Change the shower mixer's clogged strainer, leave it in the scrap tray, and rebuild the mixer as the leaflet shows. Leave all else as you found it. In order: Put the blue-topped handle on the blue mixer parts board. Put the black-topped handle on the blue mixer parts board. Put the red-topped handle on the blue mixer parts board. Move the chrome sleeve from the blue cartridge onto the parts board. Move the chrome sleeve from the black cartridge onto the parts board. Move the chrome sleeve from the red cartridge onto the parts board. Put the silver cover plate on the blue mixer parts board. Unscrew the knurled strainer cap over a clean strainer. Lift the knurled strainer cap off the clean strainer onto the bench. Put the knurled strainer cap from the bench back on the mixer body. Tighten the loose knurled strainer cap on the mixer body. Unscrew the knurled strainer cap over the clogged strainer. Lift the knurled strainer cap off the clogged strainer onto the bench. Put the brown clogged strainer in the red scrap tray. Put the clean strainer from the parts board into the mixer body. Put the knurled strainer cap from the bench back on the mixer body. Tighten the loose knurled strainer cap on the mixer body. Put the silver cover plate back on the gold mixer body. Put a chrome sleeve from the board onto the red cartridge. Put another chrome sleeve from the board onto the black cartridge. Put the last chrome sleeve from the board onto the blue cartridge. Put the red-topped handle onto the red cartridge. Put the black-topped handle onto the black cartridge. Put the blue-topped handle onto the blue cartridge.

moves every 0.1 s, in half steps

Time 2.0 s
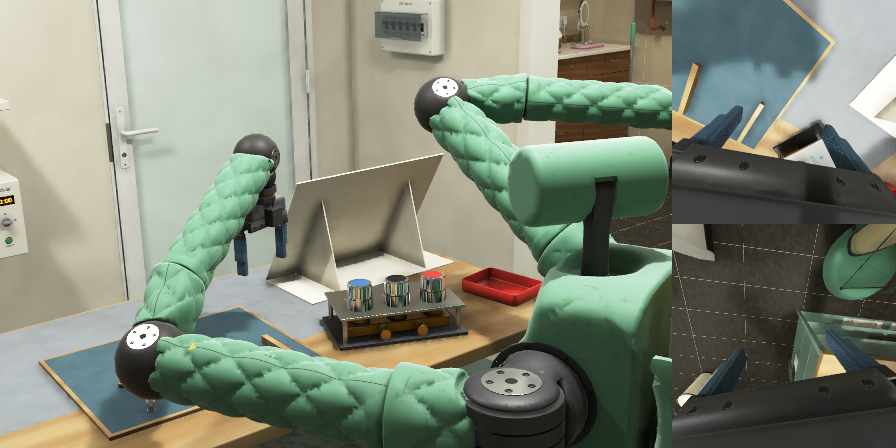C517 R678645695500600501446501416110e556583701 L462657672500600498555502583110e432652561

R500498497 L500498497
R495492504500496500500
R486484511500490500500
R478476517500484500500
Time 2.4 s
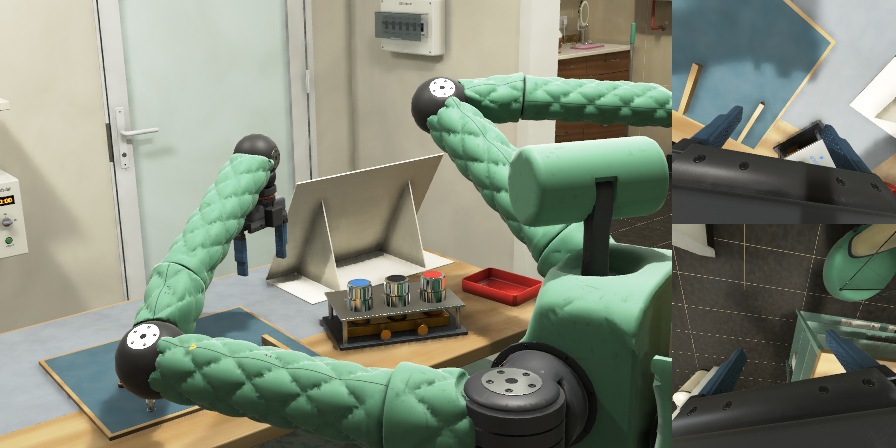C517 R676643697500600501450501414110e554583699 L462657672500600498555502583110e432652561

R472474519500482500500
R469474522500480500500
R464474525501478502500
R462472526501476502500
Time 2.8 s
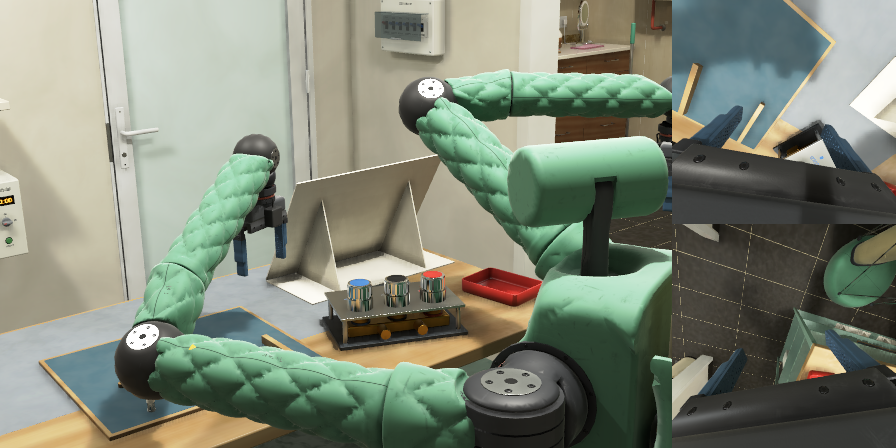C517 R669638702499600501463501407110e548582693 L462657672500600498555502583110e432652561

R459470526500476500500
R458468527500474500500e452502454
R458468530500474500500
R456468531501472502500 L502496496
